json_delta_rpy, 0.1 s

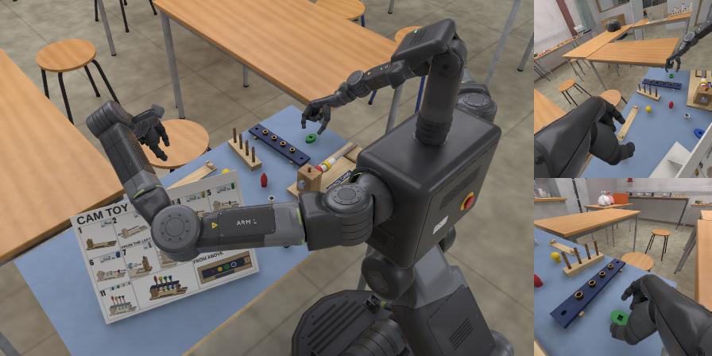R 548 -245 793, -16 55 -82, 96 27 0, 29, tips 15 16 124, 15 77 125, 6 44 74, -10 40 66, -22 39 60. L 537 329 1051, -22 -26 -94, -77 64 0, 23, tips 15 -21 124, 15 -73 125, 6 -43 74, -10 -40 66, -22 -39 60. Base. Camera -320 740 1878, 52 -46 -72, -67 -74 0

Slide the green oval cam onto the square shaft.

{"right": {"position": {"x": 0.7, "y": 0.1, "z": -12.3}}}
